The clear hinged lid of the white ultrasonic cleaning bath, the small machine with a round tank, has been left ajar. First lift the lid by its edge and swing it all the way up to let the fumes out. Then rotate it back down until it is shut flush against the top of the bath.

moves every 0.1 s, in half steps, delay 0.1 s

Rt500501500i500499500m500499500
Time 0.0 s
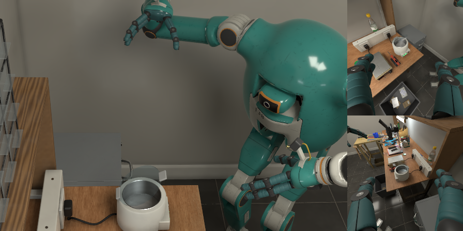C540 R502703580486545412401503517126t500425646i512574647m488574647e504741670 L571715461435560546561505579126t500575645i512426647m488426647e661720470

R496512493t500509500i500491500m500491500
R493530481501500502500t500512500i500488500m500488500
R487554466502500504500t500511500i500489500m500489500
R483574453504500503500t500508499i500490499m500490499
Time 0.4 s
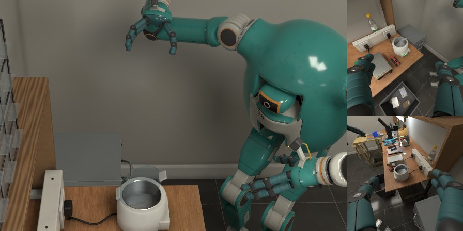C540 R501708577486545412401502517112t500435646i512564647m488564647e504743670 L571715461435560546561505579126t500575645i512426647m488426647e661720470

R482584442505500506500t500507500i500489500m500489500
R484586437507500510500t500506500i500489500m500489500
R491582428512500514500t500506500i500488500m500488500
R500572420516500519500t500507500i500489500m500489500
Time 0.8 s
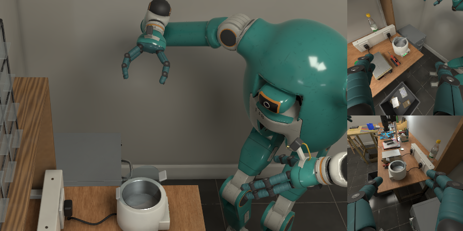C540 R498726563484549414401496516092t500443646i512551647m488551647e506750668 L571715461435560546561505579126t500575645i512426647m488426647e661720470

R511550420519500524500t500508500i500489500m500489500e459452449
R525528425523500529500t500508500i500488500m500488500e447434430
R534512434524500530500t500508500i500488500m500488500e449432412
R536504442523500529500t500509500i500488500m500488500e458458391
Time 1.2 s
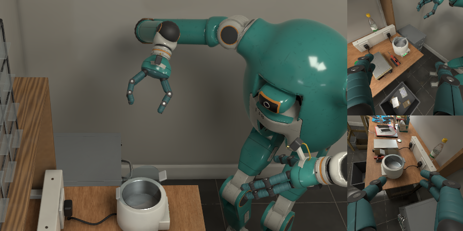C540 R501736547474558423404475514070t500452646i512538647m488538647e497740657 L571715461435560546561505579126t500575645i512426647m488426647e661720470

R538500443523500529500t500509500i500488500m500488500e469476372
R542504441523498529500t500510500i500489500m500489500e482482361
R544508437524498530500t500512500i500494500m500494500e495484357
R546516436526498529500t500512500i500496500m500496500e508484357
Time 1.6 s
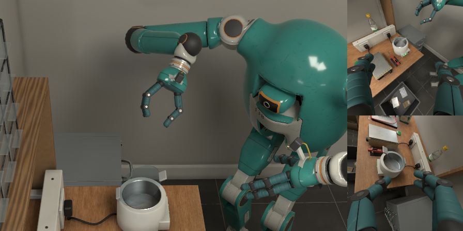C540 R510738532459563435414450506043t500464646i512524647m488524647e491733622 L571715461435560546561505579126t500575645i512426647m488426647e661720470

R549520433526498529500t500512500e516462368
R547532429524500530500t500506498i500493498m500493498e525444377
R544538428523500529500t500503500i500499500m500499500e532438390
R542544432522498527500t500507498i500495499m500495499e541440399
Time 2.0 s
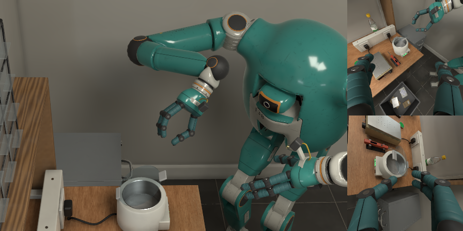C540 R519743519445563445426433496029t500475645i512520646m488520646e494725601 L571715461435560546561505579126t500575645i512426647m488426647e661719470

R534540443518498522500t500515496i500491497m500491497e541448417
R521532458513500513500t500501500i500502500m500502500e534464443
R512518476508500507500e521478467
Ri500507502m500507502
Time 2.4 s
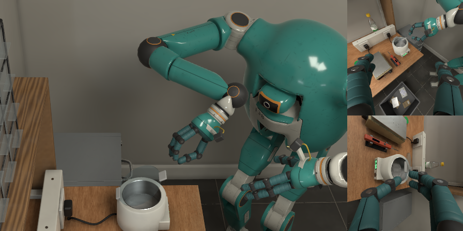C540 R525750508436561453437424487018t500482644i512517645m488517645e503715582 L571715461435560546561505579126t500575645i512426647m488426647e661720470

hold
hold
R500502500
hold
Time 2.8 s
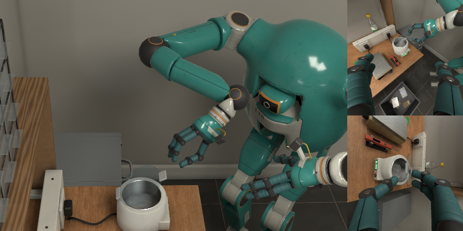C540 R525751507436561453437424486028t500477645i512522647m488522647e504713581 L571715461435560546561505579126t500575645i512426647m488426647e661720470

hold
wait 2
R492510488i500501500m500501500e500490500
R481518476t500503500i500498500m500498500e502482499
R472524471e500492500
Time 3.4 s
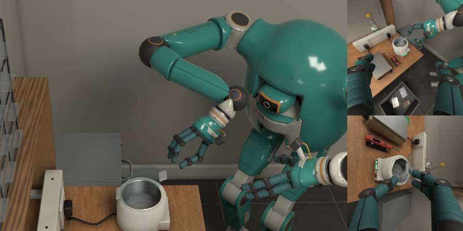C540 R525752506436561453437424486028t500477645i512522647m488522647e504713580 L571715461435560546561505579126t500575645i512426647m488426647e661720470

R468526472500498500500i500497500m500497500
R466528477t500504500i500495500m500495500
R467522483t500502500i500498500m500498500
R473516491t500505499i500496499m500496499
